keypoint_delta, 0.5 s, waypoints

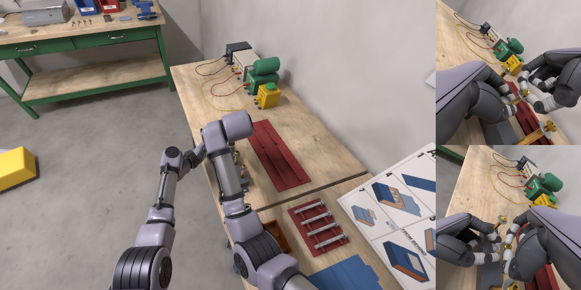R 52 559 456, -1 100 0, 17 1 99, 1, tips 15 34 108, 22 56 109, 5 44 66, -11 40 58, -27 39 53. L 41 587 455, 99 16 2, 2 0 -100, 5, tips 15 -38 124, 21 -58 125, 5 -58 125, -12 -43 56, -28 -41 51. Base. Head -16 52. Camera 1457, 0 78 62, 100 0 0

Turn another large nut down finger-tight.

R497500494491500517515499487t502508497i499492496m500501497r500501499l500501498 L500500500501501504501501495t502485494i499508497m500506498r500500500l500500500 B500500500
